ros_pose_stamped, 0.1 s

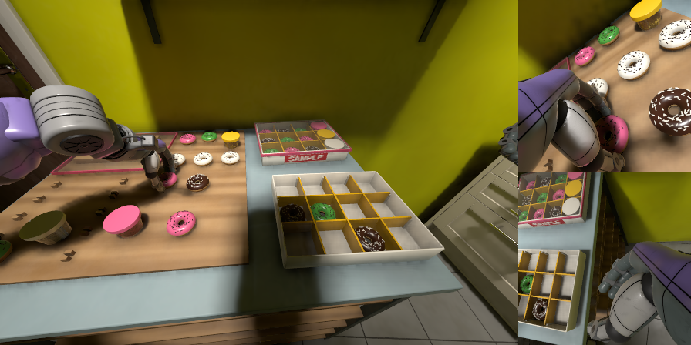R 411 -440 181, -41 68 -61, 81 -3 -59, 39, tips 15 20 124, 21 74 125, 4 74 125, -12 75 122. L 561 209 28, 0 0 -100, -100 -1 0, 50, tips 15 -13 124, 24 -78 125, 7 -78 126, -10 -40 62. Base. Camera 221 -6 322, 76 -5 -65, -7 -100 0
right_pose: {position: {x: 0.4113, y: -0.4401, z: 0.1811}, orientation: {x: -0.718, y: -0.538, z: -0.043, w: 0.440}}
right_gripper: {position: 0.0393}
right_thumb: {thumb_x: 0.0147, thumb_y: 0.0197, thumb_z: 0.1244}
right_index: {index_x: 0.0206, index_y: 0.0738, index_z: 0.1252}
right_middle: {middle_x: 0.0043, middle_y: 0.0742, middle_z: 0.1251}
right_ring: {ring_x: -0.0122, ring_y: 0.0754, ring_z: 0.1216}
left_pose: {position: {x: 0.5607, y: 0.2092, z: 0.0281}, orientation: {x: 0.711, y: -0.703, z: 0.001, w: 0.001}}
left_gripper: {position: 0.0500}
left_thumb: {thumb_x: 0.0151, thumb_y: -0.0131, thumb_z: 0.1244}
left_index: {index_x: 0.0236, index_y: -0.0778, index_z: 0.1255}
left_middle: {middle_x: 0.0065, middle_y: -0.0784, middle_z: 0.1256}
left_ring: {ring_x: -0.0100, ring_y: -0.0401, ring_z: 0.0622}
base: {forward: 0.0000, left: 0.0000, turn_left: 0.000}

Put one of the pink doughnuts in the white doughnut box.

right_pose: {position: {x: 0.4112, y: -0.4399, z: 0.1812}, orientation: {x: -0.718, y: -0.538, z: -0.043, w: 0.440}}
right_thumb: {thumb_x: 0.0149, thumb_y: 0.0197, thumb_z: 0.1245}
right_index: {index_x: 0.0205, index_y: 0.0740, index_z: 0.1252}
right_middle: {middle_x: 0.0043, middle_y: 0.0741, middle_z: 0.1253}
left_gripper: {position: 0.0353}
left_thumb: {thumb_x: 0.0152, thumb_y: -0.0192, thumb_z: 0.1242}
left_index: {index_x: 0.0232, index_y: -0.0755, index_z: 0.1247}
left_middle: {middle_x: 0.0065, middle_y: -0.0755, middle_z: 0.1252}
left_ring: {ring_x: -0.0100, ring_y: -0.0411, ring_z: 0.0597}
base: {forward: -0.0002, left: 0.0002, turn_left: 0.000}
